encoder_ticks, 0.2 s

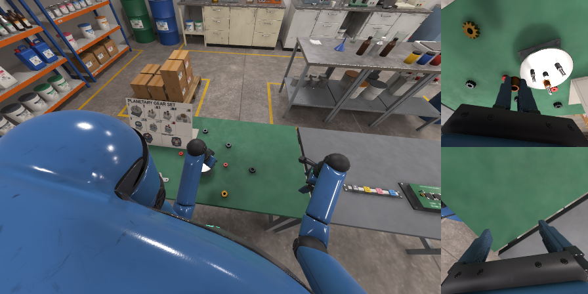R joints -4 21 94 3 -112 97, 561 -170 120, 6 6 -100, 100 -2 6, 94. L joints 17 -10 134 8 -109 -21, 391 283 136, 28 -4 -96, 13 99 -1, 17. Torso joints 722. Base. Camera 92 38 818, 50 31 -81, 53 -85 0
2003,2288,3119,2086,779,3147,94,2246,1939,3570,2136,809,1809,17,722,0,0,2048

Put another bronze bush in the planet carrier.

2003,2289,3119,2086,779,3147,94,2355,1958,3544,2145,809,1756,13,722,0,0,2048
